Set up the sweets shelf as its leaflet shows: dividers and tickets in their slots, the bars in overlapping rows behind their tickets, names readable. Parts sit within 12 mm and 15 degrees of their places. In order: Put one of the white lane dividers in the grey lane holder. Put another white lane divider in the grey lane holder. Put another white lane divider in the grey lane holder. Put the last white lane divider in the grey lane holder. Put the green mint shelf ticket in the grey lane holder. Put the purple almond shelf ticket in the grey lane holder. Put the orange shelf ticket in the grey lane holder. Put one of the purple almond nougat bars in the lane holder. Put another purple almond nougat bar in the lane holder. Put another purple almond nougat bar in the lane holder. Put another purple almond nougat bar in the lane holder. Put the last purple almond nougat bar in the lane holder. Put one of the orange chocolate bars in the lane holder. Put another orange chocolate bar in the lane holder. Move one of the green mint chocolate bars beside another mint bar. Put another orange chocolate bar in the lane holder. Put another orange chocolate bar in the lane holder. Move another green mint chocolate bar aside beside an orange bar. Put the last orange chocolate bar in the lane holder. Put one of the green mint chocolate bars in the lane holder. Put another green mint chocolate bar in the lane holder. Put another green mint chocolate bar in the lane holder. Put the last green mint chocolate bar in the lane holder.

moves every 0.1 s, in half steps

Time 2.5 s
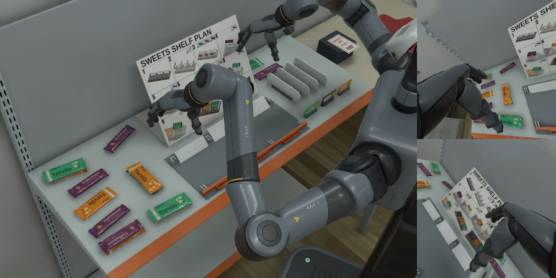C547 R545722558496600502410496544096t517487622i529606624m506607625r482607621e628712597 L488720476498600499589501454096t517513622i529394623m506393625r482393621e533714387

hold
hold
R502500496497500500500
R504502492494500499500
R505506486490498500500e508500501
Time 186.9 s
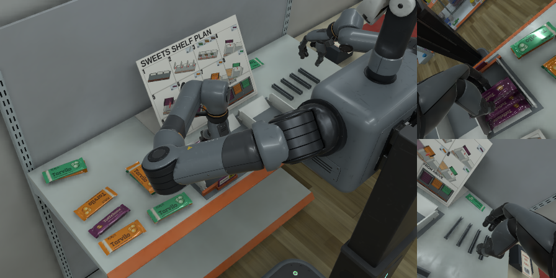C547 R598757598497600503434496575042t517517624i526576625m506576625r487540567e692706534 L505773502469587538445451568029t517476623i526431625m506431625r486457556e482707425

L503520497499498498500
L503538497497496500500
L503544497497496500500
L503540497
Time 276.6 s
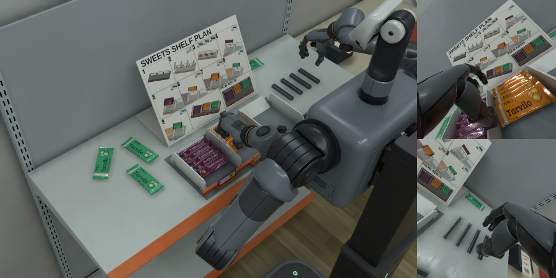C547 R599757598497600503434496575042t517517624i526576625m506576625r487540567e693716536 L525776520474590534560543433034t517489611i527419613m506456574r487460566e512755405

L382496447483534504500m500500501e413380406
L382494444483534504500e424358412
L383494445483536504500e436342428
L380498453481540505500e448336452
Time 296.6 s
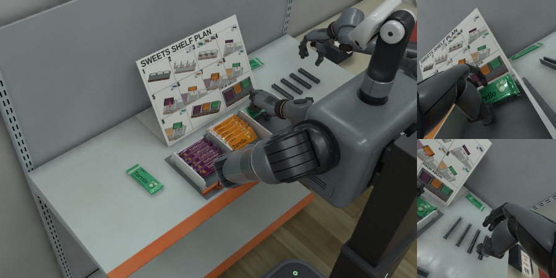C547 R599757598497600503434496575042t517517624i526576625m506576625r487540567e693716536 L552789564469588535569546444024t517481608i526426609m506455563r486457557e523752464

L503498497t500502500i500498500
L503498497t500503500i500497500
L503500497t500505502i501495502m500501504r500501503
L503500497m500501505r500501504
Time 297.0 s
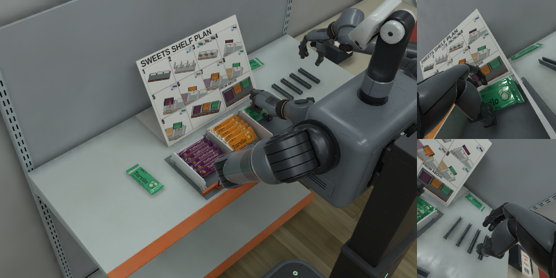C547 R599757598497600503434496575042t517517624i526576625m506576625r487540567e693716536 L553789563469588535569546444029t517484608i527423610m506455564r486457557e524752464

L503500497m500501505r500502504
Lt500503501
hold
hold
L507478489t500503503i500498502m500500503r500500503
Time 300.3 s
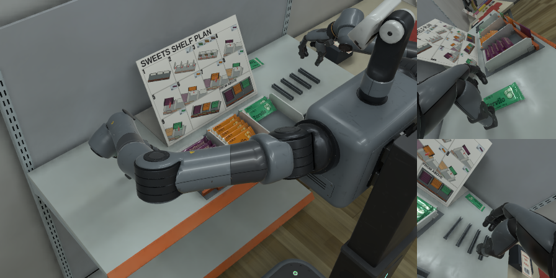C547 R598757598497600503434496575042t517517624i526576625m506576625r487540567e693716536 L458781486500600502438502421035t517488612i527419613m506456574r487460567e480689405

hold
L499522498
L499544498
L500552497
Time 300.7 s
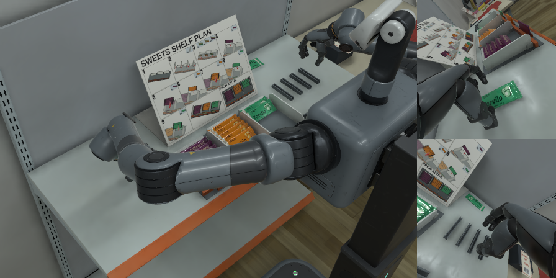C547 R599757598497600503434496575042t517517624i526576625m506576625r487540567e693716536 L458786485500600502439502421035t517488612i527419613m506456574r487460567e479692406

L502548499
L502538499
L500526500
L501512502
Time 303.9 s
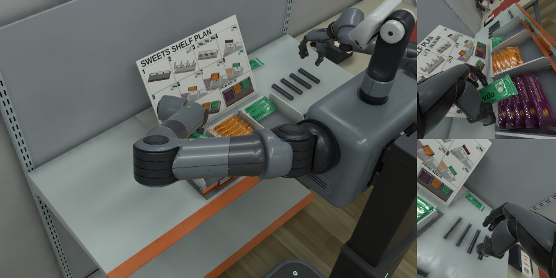C547 R599757598497600503434496575042t517517624i526576625m506576625r487540567e693715536 L495772513495600505455503411024t517481608i526426609m506455564r486458557e478687413

Re498500501 L582504560510472502500e495594525
L580504561511466504500
L587500566515456506500
L596498574519446505500
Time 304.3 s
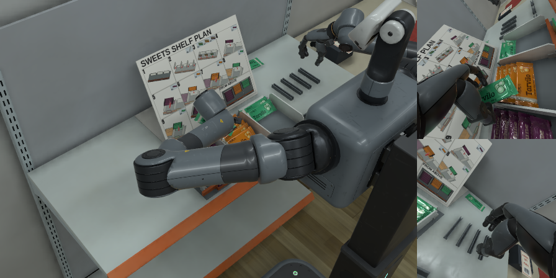C547 R598757598497600503434496575042t517517624i526576625m506576625r487540567e693716536 L516772528490599511481509402024t517481608i526426609m506455564r486458557e478708422

L603502576522438505500
L606508576525434505500e574636620
L606508576528432503500e599618628
L602504575531430500500e620596629
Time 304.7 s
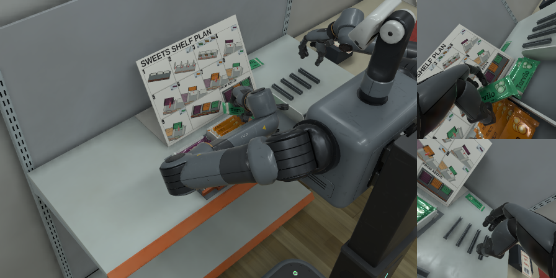C547 R599757598497600503434496575042t517517624i526576625m506576625r487540567e693715536 L539773546480596521527526407023t517481608i526426609m506455564r486458557e492736446

L590508563530434499500e626572611
L574512550527442499500e621550585
L549514532522456498500e594530552
L524514514516468497500e560518526
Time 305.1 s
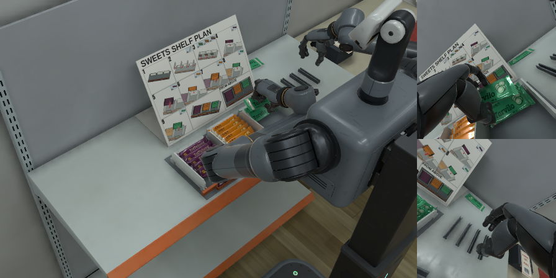C547 R599757598497600503434496575042t517517624i526576625m506576625r487540567e693715536 L554774558472592529560540431023t517481608i526427609m506455564r486458557e517747465

L507510502509482498500
L499506498504494499500
L499502498
hold
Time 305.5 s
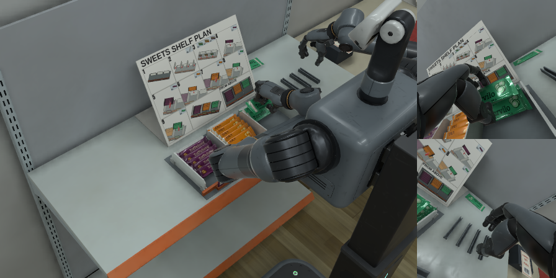C547 R599757598497600503434496575042t517517624i526576625m506576625r487540567e693716536 L555776560470590532568544441023t517481608i526426609m506455564r486458557e520749466

hold
L501520502503502497500
L504544502509504492500
L503552500509504492500
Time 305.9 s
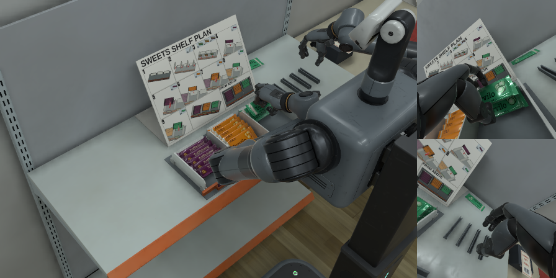C547 R599757598497600503434496575042t517517624i526576625m506576625r487540567e693716536 L556781560472590535568544441023t517481608i526426610m506455564r486458557e520750464

L500548500
L500536500502502499500
L501522502e497500500
L500512500t502492498i499509496e497498503
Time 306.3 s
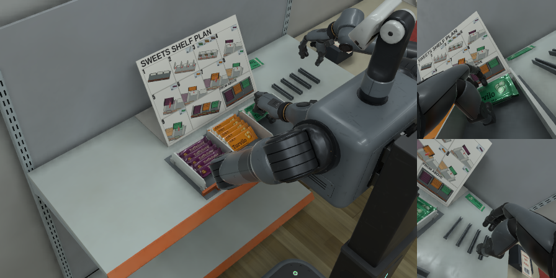C547 R599757598497600503434496575042t517517624i526576625m506576625r487540567e693716536 L556789560474589537568544441023t517481608i526426610m506455564r486458557e521751462

hold
hold
hold
Lt501495499i499505499
L502500499t500499500i500501500
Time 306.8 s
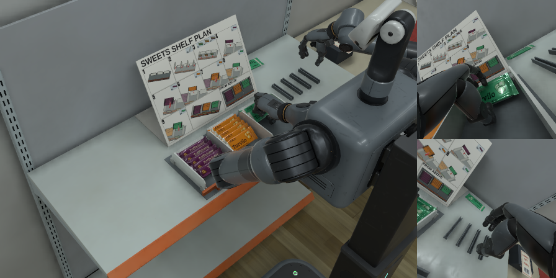C547 R599757598497600503434496575042t517517624i526576625m506576625r487540567e693716536 L556789560474589537568544441024t517481608i526427609m506455564r486458557e520751462

L503500497t500501500i500499500
L503500497t500502500i500498500
L503500497t500503500i500497500
L503500495t500504501i500495501m500500502r500501501
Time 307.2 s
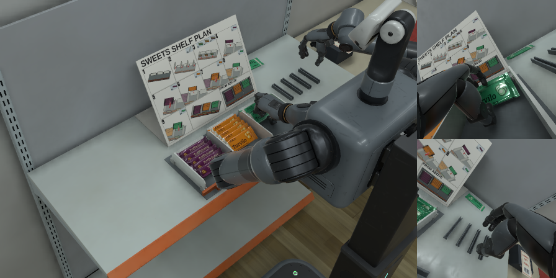C547 R599757598497600503434496575042t517517624i526576625m506576625r487540567e693716536 L557789560474589537568544441027t517483608i527425609m506455564r486458557e521752462

Lt500504502i500496502m500501505r500501505
L502500496t500503501m500501507r500502506
Lm500501507r500501506
Lm500500505r500501505
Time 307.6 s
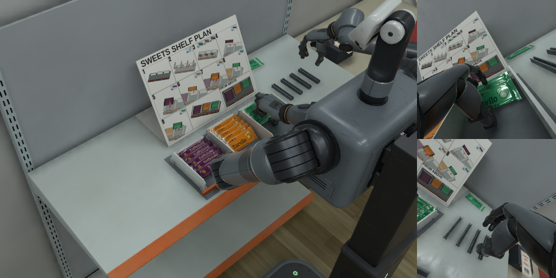C547 R599757598497600503434496575042t517517624i526576625m506576625r487540567e693716536 L558789559475589537568544441032t517487610i527421611m506457571r487460563e521752462

Lm500500504
Lr500500502
hold
Rt500497501i500504501m500496498
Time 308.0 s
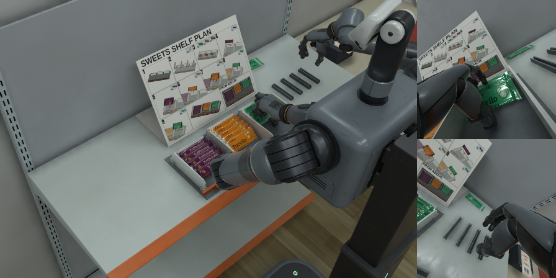C547 R599757598497600503434496575042t517517624i526576625m506575624r487540567e693716536 L557789559475589537568544441032t517487610i527421611m506457575r487460566e521752462

Rt500488501i501514501m500483488
Rt500478500i502523500m500471469
Rt500476498i502522498m500475460
Rt500481497i501515497m500487469
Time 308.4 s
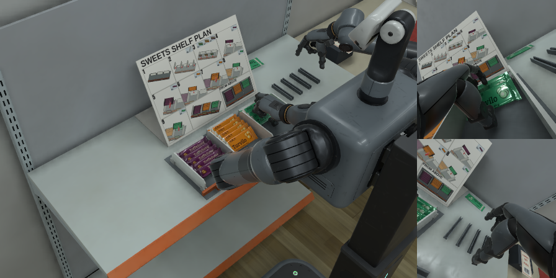C547 R599757598497600503434496575063t517493624i529601625m506545588r487540567e693716536 L557789559475589537568544441032t517487610i527421611m506457575r487460566e521752462

hold
Rm500498493 Lt501500500
Rm500500495
hold
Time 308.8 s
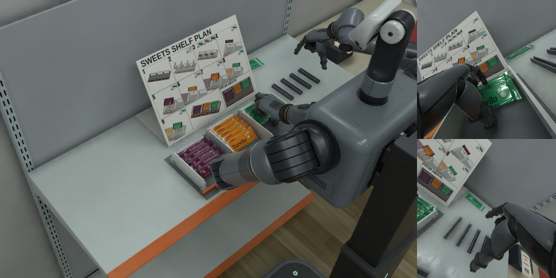C547 R599757598497600503434496575071t516487622i529605623m506543576r487540567e693716536 L557789559475589537568544441032t518487610i527421611m506457575r487460566e521752462

hold
Lt499500500
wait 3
R479508515t500511502i499490502 L505476493
R456518531 L509448485
R431528551500504500500t500509501i499492501e439516565 L501432486e486490501
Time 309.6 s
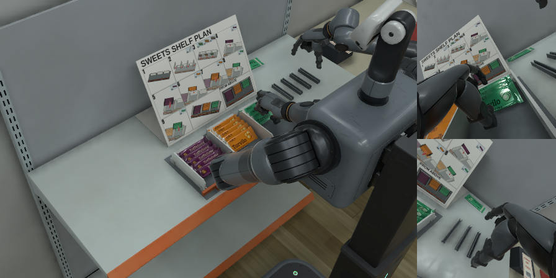C547 R594759601497600503434496575059t517495624i528598625m506544575r487540567e689715541 L559784557475589537568544441032t517487609i527421611m506457575r487460566e520752462

R414536565t500501500i500499500e416538568 L484428487e476486499
R402538572500504500500t500505501i500495501m500500499r500500499 L445442477496502498500e451486475
R396538572501504502500t500501500i500499500m500500499r500501500 L404464462492502496500e426484444
R394538566503504500500t500504500i500497500 L383480451491502495500e417480423
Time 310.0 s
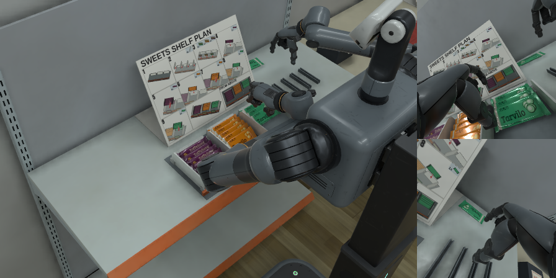C547 R575767616498600502437497578052t517500624i528593626m506544574r487540566e668725555 L548772552476591535568541439032t517487609i527421611m506457575r487460566e510749456

R397538560503504500500t500509501i499493501m500500497r500500498 L376484446491502495500e421472412
R409542559501504502500t500499500i500500499m500500501r500499500 L376484446488502494500e427464407
R425544553501504502500r500500501 L376482446488502494500e433454405
R452544533m500500502r500500501 L381480442489504496500e442448400
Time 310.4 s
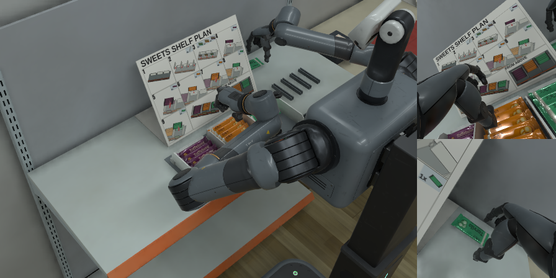C547 R557775628498600502439497579048t517503624i527590626m506544574r487540566e645731562 L524769541481594529568534435032t517487609i527421611m506457575r487460566e493741435

R474540513i500502500 L384478437489504496500e452440397
R490524500 L390478427488502494500e461430395
L395480421488502494500e471420395
L404482413488504494500e483410393
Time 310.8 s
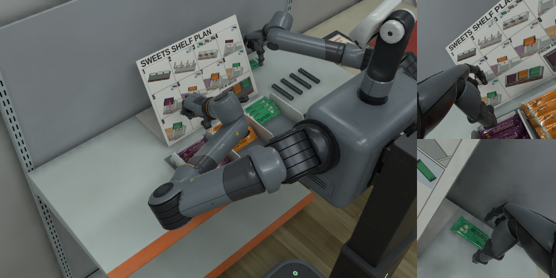C547 R551782631498600503439497579053t517499624i528593625m506544575r487540567e640733561 L499764527485597521567525431032t517487609i527421611m506457575r487460566e485726412

L409484407488504494500e494394391
L412488401488502494500
L414490397487502493500
L420490395487504493500
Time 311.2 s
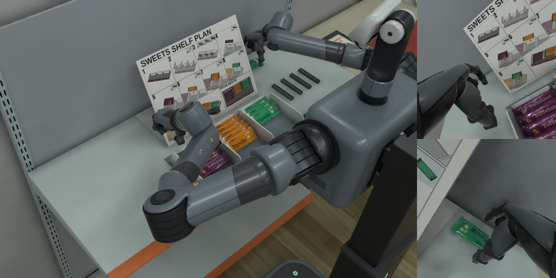C547 R551782631498600503439496579053t517499624i528593625m506544575r487540567e640733561 L477761503491599511566514426032t517487609i527421611m506457575r487460566e486701390

L426486396489504493500
L435482398489502493500
L446482405488502494500
L458484426492502496500
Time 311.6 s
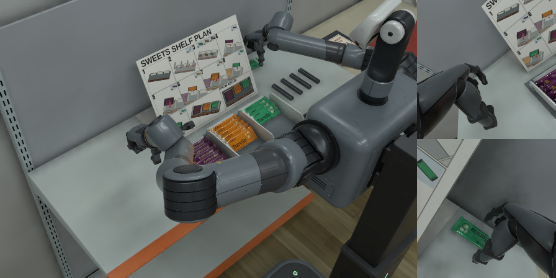C547 R552782631498600503439496579053t517499624i528593625m506544575r487540567e640733561 L463758481496600503564505424032t517487609i527421611m506457575r487460566e497669383

L471488449495502497500
R498500501 L484494474
L494498492
hold
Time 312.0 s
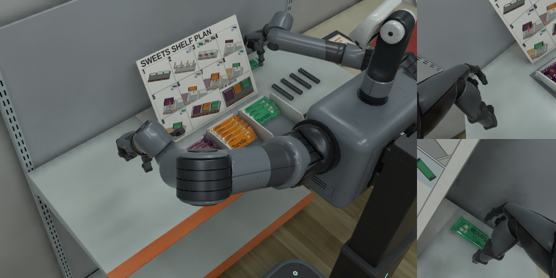C547 R551782631498600503439496579053t517499624i528593625m506544575r487540567e640733561 L459756474498600501564502423032t517487609i527421611m506457575r487460566e501661383

hold
R504516499501502502500
R506532498
R506534498500502500500
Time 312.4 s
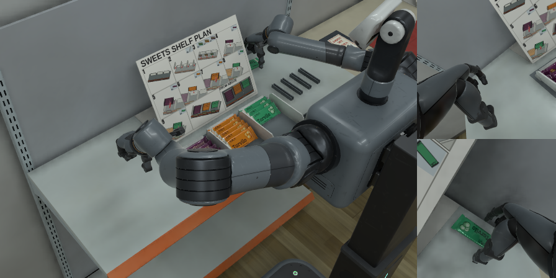C547 R552785630497600503440496580053t517499624i528593625m506544575r487540567e640734560 L459756474497600501564502423032t517487609i527421611m506457575r487460566e501661383

R501524502
R503522500
R505520496
R510514490
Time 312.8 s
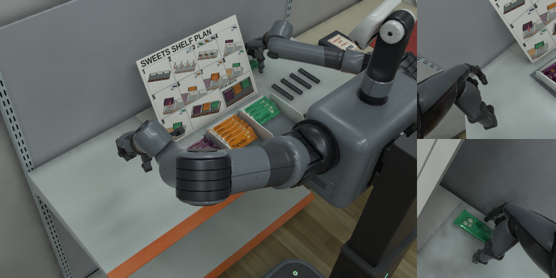C547 R553790630498600503441496580053t517499624i528593625m506544575r487540567e640736559 L459756474497600501564502423032t517487609i527421611m506457575r487460566e501661383

R515504483
R516498479
R515498477
R510498487
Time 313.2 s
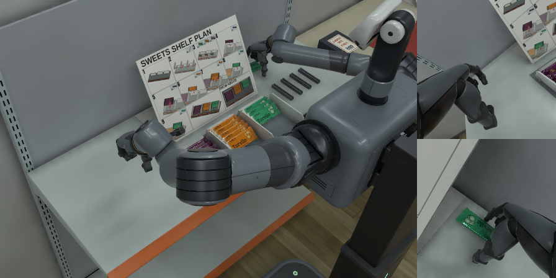C547 R556791626497600504441495580053t517499624i528593625m506544575r487540567e645737557 L459756474497600501564502423032t517487609i527421611m506457575r487460566e501662383

R503500495
L500500500
hold
R500496500t500501500i500497500
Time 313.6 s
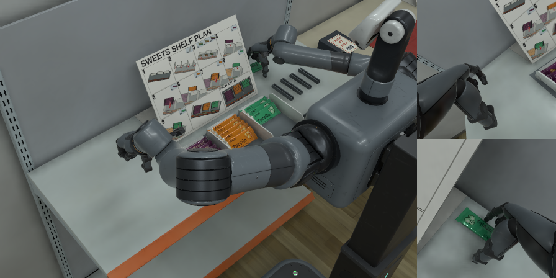C547 R556791626497600504441496580053t517499624i528593625m506544575r487540567e646737557 L459756474497600501564502423032t517487609i527421611m506457575r487460566e501661383

R502472499t500505498i499492494
R500444497t500509492i499488488
R496432501500504500500t501510488i500495493
R491438508500508500500t500504493i500497494
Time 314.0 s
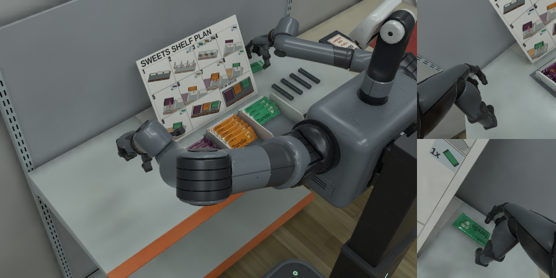C547 R556783625497600504441495581039t517507620i527582617m506544575r487540567e647735559 L459756474497600501564502423032t517487609i527421611m506457575r487460566e501661383

R480466514500516500500t500502496i500500499
R477500516499524498500t500502502i500495498m500500499r500500499
R483528511499518498500t500501498i500500499m500499500r500500501
R494540505500508500500t500502500i500499500m500500499r500500501
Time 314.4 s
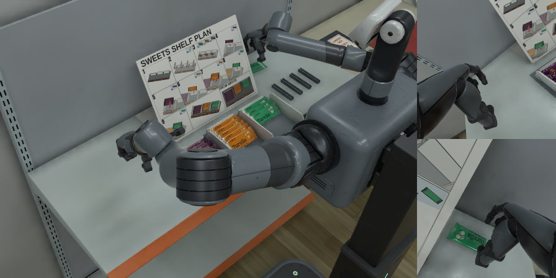C547 R552779628498600503453496588034t517512614i527579614m506544575r487540566e640735560 L459756474497600501564502423032t517487609i527421611m506457575r487460566e501661383

R502528499t500504499i500497500m500500498r500500498
R503510497t500500498i500501499m500501500r500500499
Ri500502499m500500501
Rr500500501
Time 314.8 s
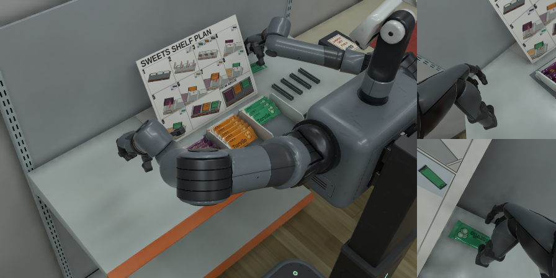C547 R552783628498600503453496588033t517513612i527580613m506544574r487540566e640736559 L460756474497600501564502423032t517487609i527421611m506457575r487460566e501661383

R498502501r500500501
R498518501500502500500
R500536500
R502546499500502500500
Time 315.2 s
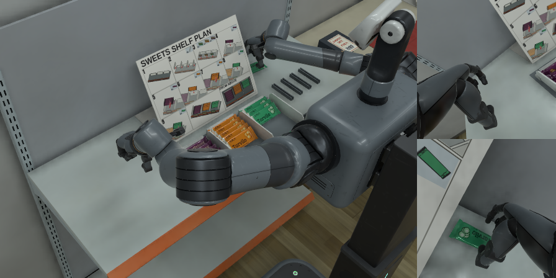C547 R552786628498600503454496589034t517512611i527581613m506544575r487540567e639738558 L459756474497600501564502423032t517487609i527421611m506457575r487460566e501661383

R499544498
R499534498e496506495
R499522496e500502497
R502510499
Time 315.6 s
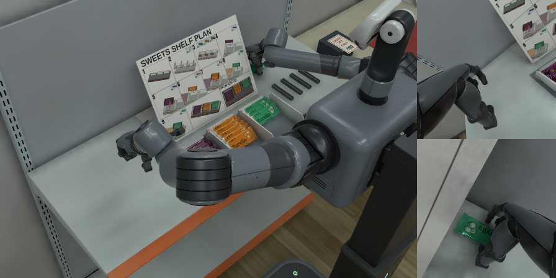C547 R552794627498600503455496589034t517512611i527581613m506544575r487540567e638739557 L459756474497600501564502423032t517487609i527421611m506457575r487460566e501661383

hold
hold
hold
Rt500503496i500497496
R502502499t500508496i499491496
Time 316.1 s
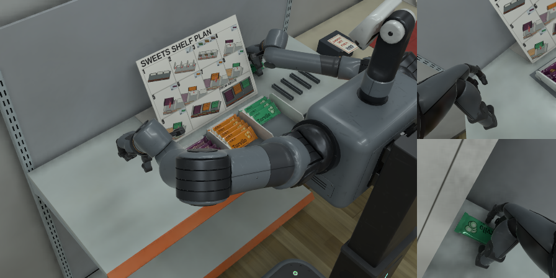C547 R552795627498600504455496589033t517513611i527580612m506544575r487540567e638739557 L459756474497600501564502423032t517487609i527421611m506457575r487460566e501661383

Rt500507499i500499500
R500500500t500502500i500498500m500500499r500500499
Rt500503499i500496498m500500497r500500497
hold
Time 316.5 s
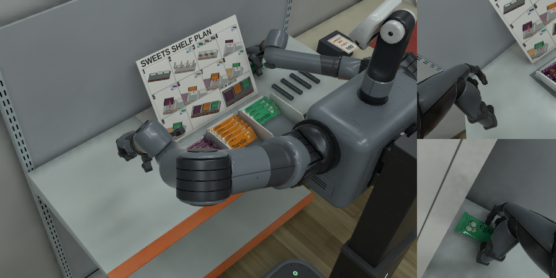C547 R552795627498600503455496589025t517518608i527575610m506544573r487540565e638740557 L459756474497600501564502423032t517487609i527421611m506457575r487460566e501661383

Rt500504498m500500497r500500497
Rm500500497
Ri500497500r500501498
R500498500t501504500i500496500m500500498r500501498
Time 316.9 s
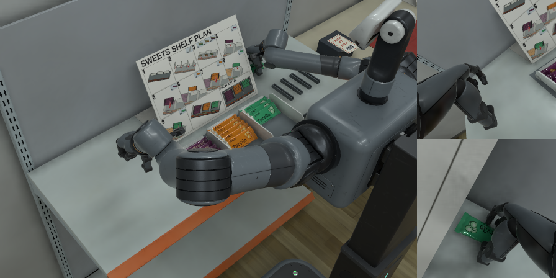C547 R552795627498600504455496589024t517519607i526574608m506544570r487540562e638740557 L459756474497600501564502423032t517487609i527421611m506457575r487460566e501661383

R501480502t501505499i500495499m500500498r500501498
R501456502t501506499i500494499m500500498r500501498
R501428502
R506412498503496500500t501508499i499493498m500500498r500501498
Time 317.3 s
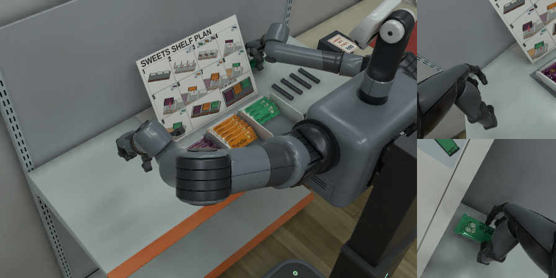C547 R552789627498600503455496589024t517519608i526574609m506544568r487542560e640737558 L459756474497600501564502423032t517487609i527421611m506457575r487460566e501661383

R523420481504478502500
R543442465504458502500t501509498i499492497m500500497r500500498
R562470450505440503500e611460490
R570488440508430504500e619448481
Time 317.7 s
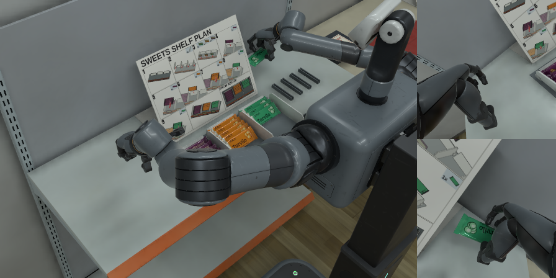C547 R560773621495600507432491573023t517519608i526574609m506544565r487542558e656731558 L459756474498600501564502423032t517487609i527421611m506457575r487460566e501661383

R571498435508428504500e612436476
R568498435510428502500
R563500438511428501500m500501499r500501499
R559500442510428500500
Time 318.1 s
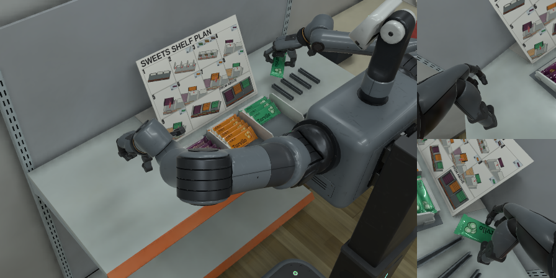C547 R574773609489599511405486526024t516519608i526574609m506544564r486542557e677715553 L459756474497600501564502423032t517487609i527421611m506457575r487460566e501661384

R553502444512428498500
R546502445514428499500
R534502444513428497500
R523502443515428496500
